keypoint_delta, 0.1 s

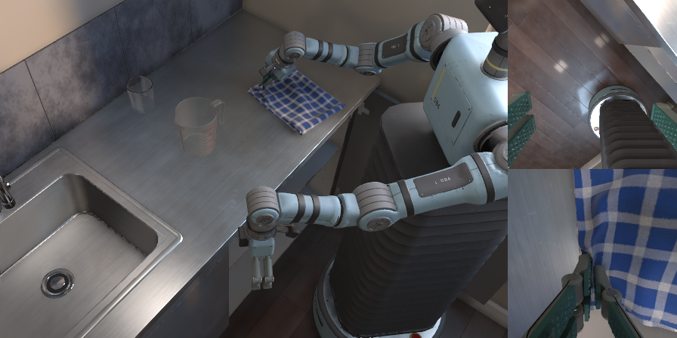R 88 1144 1286, -29 90 32, 59 43 -68, 2. L 51 1076 581, 0 100 0, -12 0 99, 120. Camera 2090, 3 78 62, 100 -4 0

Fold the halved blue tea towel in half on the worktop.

R499499499503502498498498504 L500500500
